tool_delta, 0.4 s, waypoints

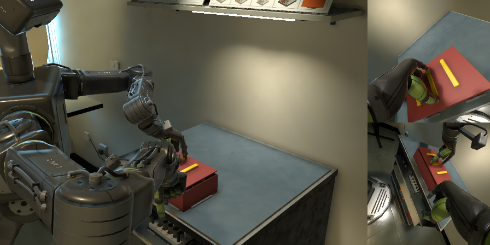R -59 536 746, 0 100 0, 14 0 99, 24, tips 15 20 124, 15 74 125, 7 44 74, -10 40 66, -22 39 60. L -44 540 988, 1 100 0, -72 1 -69, 58, tips 15 2 124, 15 -98 126, 7 -45 63, -11 -42 56, -22 -42 51. Base. Camera 640, -1 38 92, 100 2 0

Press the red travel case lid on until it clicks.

R500500500500500500499t500499500i500500500m500500500r500500500l500500499 L500501503500500500485t500485501i500514502m500500500r500500500l501500501 B500500500
